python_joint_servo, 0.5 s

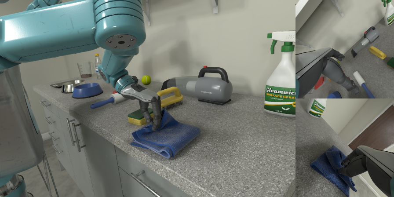R joints 108 50 -124 124 61 -112 156, 409 -365 44, 4 -24 -97, 16 -96 24, 0, tips 15 36 125, 21 52 126, 3 50 127. L joints 127 8 -80 88 -98 99 -102, 473 -23 344, 0 0 -100, -100 0 0, 96, tips 15 12 123, 21 -106 124, 4 -106 125. Torso joints 314. Camera 68 -784 291, 58 76 -29, 77 -63 -11
right.servo_j([1.890, 0.865, -2.165, 2.171, 1.066, -1.953, 2.717])
right.gripper.move(0.000)
right.move_thumb(0.015, 0.036, 0.125)
right.move_index(0.021, 0.052, 0.126)
right.move_middle(0.003, 0.050, 0.127)
left.servo_j([2.209, 0.145, -1.393, 1.529, -1.707, 1.723, -1.779])
left.gripper.move(0.096)
left.move_thumb(0.015, 0.012, 0.123)
left.move_index(0.021, -0.106, 0.124)
left.move_middle(0.004, -0.106, 0.125)
torso.move(0.314)

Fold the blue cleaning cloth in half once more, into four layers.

right.gripper.move(0.044)
right.move_thumb(0.015, 0.015, 0.124)
right.move_index(0.021, 0.077, 0.125)
right.move_middle(0.004, 0.074, 0.126)
